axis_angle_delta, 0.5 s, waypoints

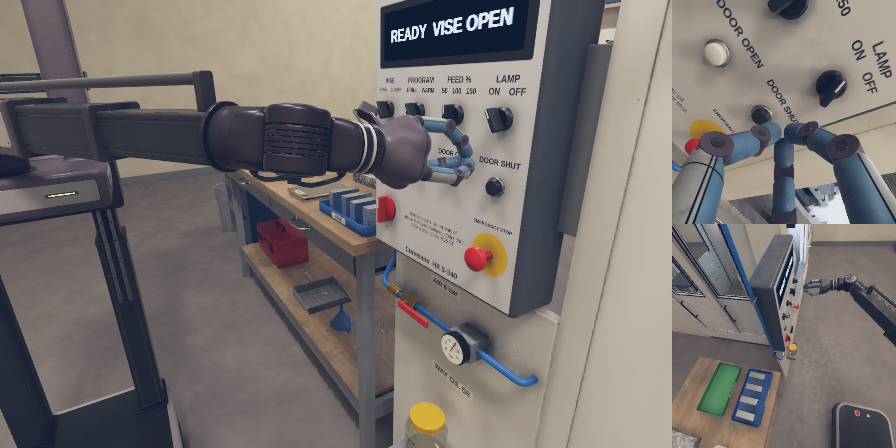R 761 682 1220, -1 98 -20, 87 11 49, 4, tips 0 -11 147, 8 4 147, -8 5 147. Camera 1162 281 1334, -83 42 -35, 47 88 -4

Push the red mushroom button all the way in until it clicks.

position: 0.0 0.0 -5.7; rotation: 1.00 -0.02 0.00 1.1; gripper: 0.1; thumb: 0.0 0.7 -0.1; index: -0.8 -0.5 -0.3; middle: 0.8 -0.4 -0.3
